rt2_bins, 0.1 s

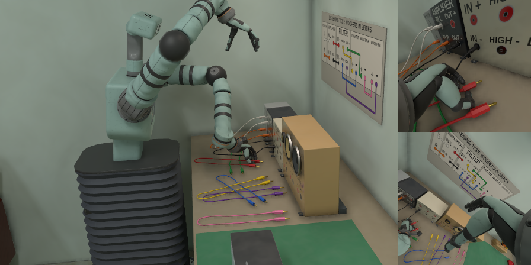R 456 -141 1305, -5 10 -99, 100 -7 -6, 81, tips 13 -10 103, 18 89 104, 3 90 105. L 500 1 799, 46 -20 -86, -40 -91 0, 11, tips 14 -23 90, 14 -56 91, 5 -36 63. Base. Camera 293 -1737 1562, -1 94 -33, 100 -2 -9

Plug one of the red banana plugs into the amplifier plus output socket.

0 128 128 128 128 128 128 0 128 128 128 128 128 128 128 128 128 128 128 128 128 128 128 227 128 127 128 128 130 128 128 128 128 128 128 128
